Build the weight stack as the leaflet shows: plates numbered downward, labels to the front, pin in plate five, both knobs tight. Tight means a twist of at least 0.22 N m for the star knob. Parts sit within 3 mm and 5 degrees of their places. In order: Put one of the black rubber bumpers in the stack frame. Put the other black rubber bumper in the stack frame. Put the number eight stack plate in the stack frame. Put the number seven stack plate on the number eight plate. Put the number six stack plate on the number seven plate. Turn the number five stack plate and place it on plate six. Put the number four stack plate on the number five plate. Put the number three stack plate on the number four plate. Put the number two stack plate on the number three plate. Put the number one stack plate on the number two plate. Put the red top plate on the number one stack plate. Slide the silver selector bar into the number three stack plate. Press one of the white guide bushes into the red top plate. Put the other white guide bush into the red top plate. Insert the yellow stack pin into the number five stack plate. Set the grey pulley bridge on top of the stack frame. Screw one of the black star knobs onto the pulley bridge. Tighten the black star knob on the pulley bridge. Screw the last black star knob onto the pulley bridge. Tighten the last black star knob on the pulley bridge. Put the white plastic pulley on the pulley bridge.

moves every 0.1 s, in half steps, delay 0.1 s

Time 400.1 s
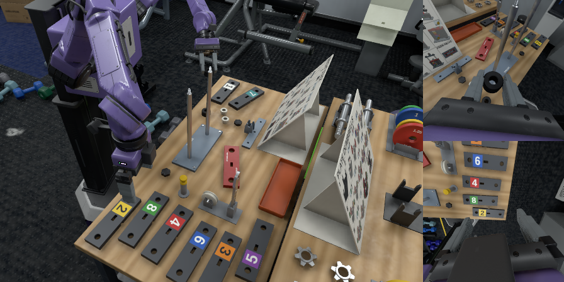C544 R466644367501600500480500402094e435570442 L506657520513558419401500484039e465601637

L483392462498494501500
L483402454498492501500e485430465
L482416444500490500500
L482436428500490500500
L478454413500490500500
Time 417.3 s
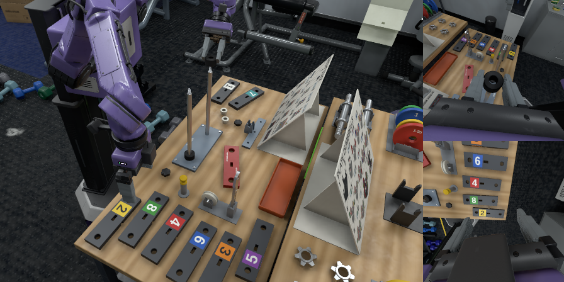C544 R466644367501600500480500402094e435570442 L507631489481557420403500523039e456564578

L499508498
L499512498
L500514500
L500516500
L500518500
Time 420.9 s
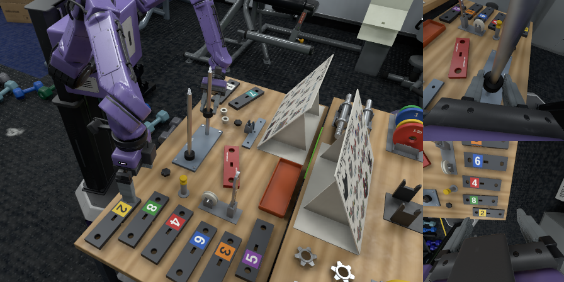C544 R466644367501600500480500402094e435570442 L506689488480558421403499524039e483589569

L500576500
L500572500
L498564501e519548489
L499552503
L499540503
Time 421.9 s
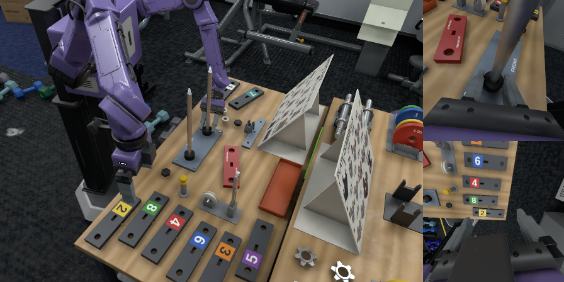C544 R466644367501600500480500402094e435570442 L506711488480558421403500524038e491608566

hold
hold
hold
L500500500500500500535
hold
hold
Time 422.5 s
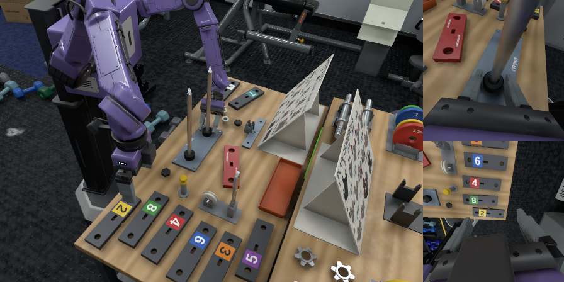C544 R466644367501600500480500402094e435570442 L506712488481558421403500524062e492608566

hold
L501498502
L501496506
L503490514
L505482525
L508474534
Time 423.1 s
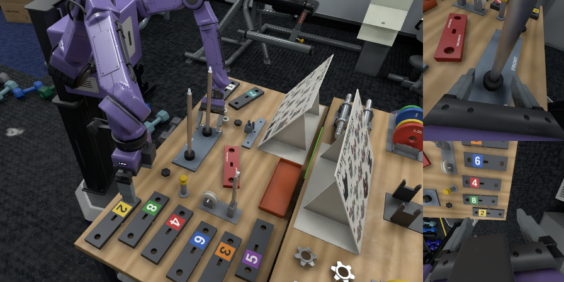C544 R466644367501600500480500402094e435570442 L507710490481558421403500523073e491607567

L511468544
L515462551500502500500e491462524
L516464553502508496500
L515466551505514493500
L516472548508522491500
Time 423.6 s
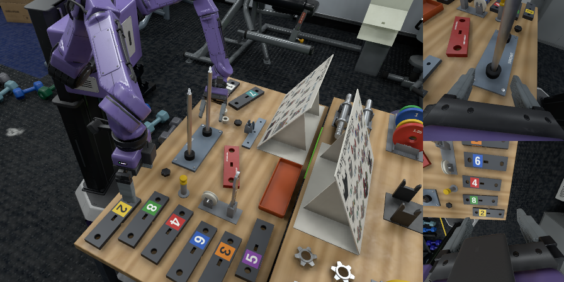C544 R466644367501600500480500402094e435570442 L509703500480559422403501526073e490600572

L517476546511528487500
L515482542513534486500
L515484542514536485500
L515486542515536482500
L515484542515538482500
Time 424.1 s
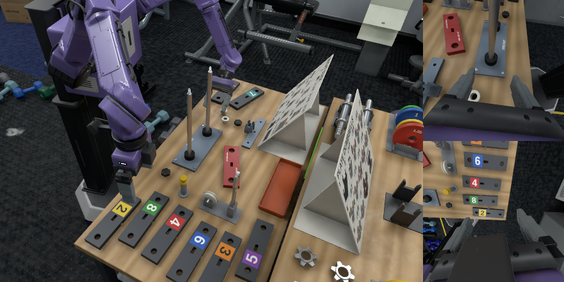C544 R466644367501600500480500402094e435570442 L513698511469569435414508550073e486594570

L516484544515538482500
L518484543515538482500e482486473
L518484543515538482500
L518484543515538482500
L518484543515538482500
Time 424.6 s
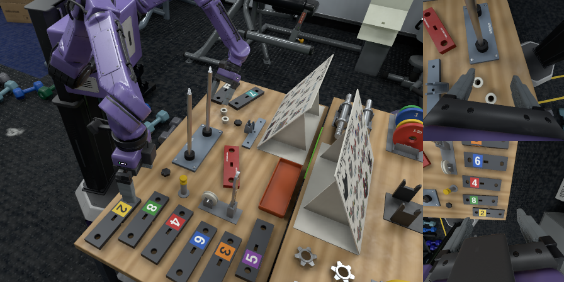C544 R466644367501600500480500402094e435570442 L517695521463580454434512574073e483591565

L520484544515536482500
L520484544515536482500
L520482544515536482500
L520484544515538482500
L520484544516538484500
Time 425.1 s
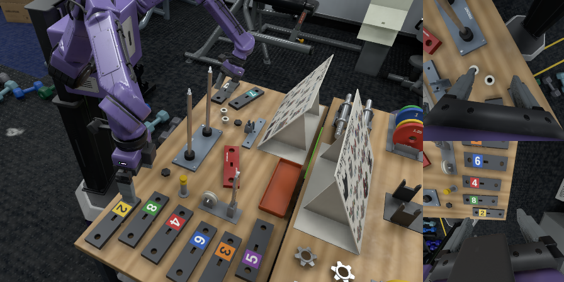C544 R466644367501600500480500402094e435570442 L521691531464590474459510591073e480588561

L520482544515538482500
L519482542515536482500
L520484539513534483500e487486498
L519486533513528486500
L514490524508522491500
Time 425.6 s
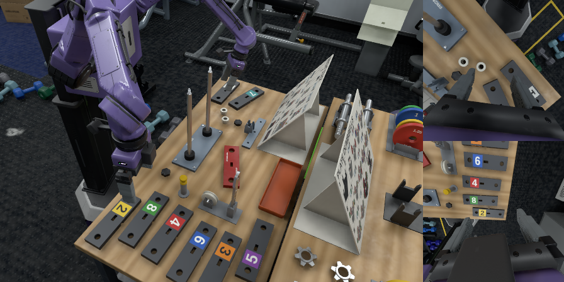C544 R466644367501600500480500402094e435570442 L525688540471595492484503599073e477586559

L510492517506514494500
L505496509504508495500
hold
hold
hold
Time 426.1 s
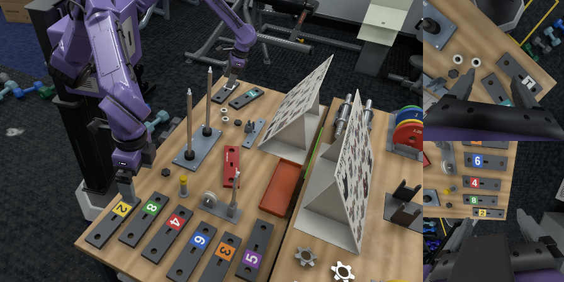C544 R466644367501600500480500402094e435570442 L527687543475597498493500600073e475584558

R499504503500496500482
R499512505500492500500
R497522511500484500500
R496532516500476500500
R494542522500468500500
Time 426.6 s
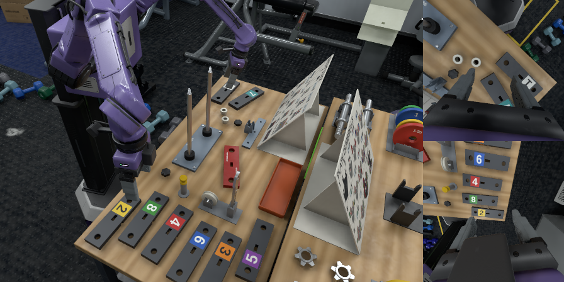C544 R466648368501600500488500401076e434570443 L527687543475597498493500600073e475584558

R494548526500464500500
R494552526500462500500
R494554526500460500500
R494556526500460500500
R494554526500460500500e500500500
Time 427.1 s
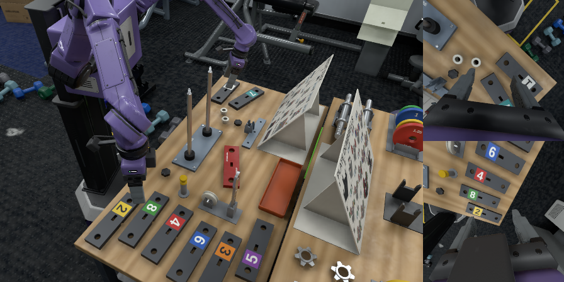C544 R465658374501600500515500401076e433569443 L527687543475597498493500600073e475584558

R493554527500460500500
R494554526500460500500
R494554526500460500500
R494554526500462500500
R493554527500462500500
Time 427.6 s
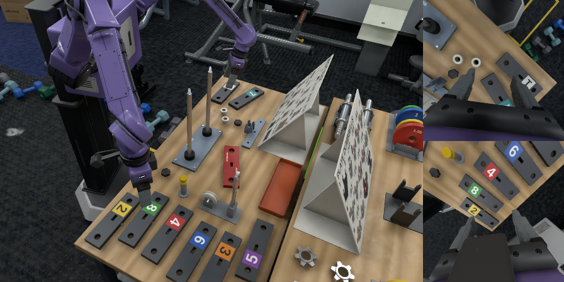C544 R463672380501600501547500412076e433569441 L527687543475597498493500600073e475584558

R493554527500460500500
R494554529500460500500
R494552526500460500500e501506486
R494552526499460498500
R494552526500460500500
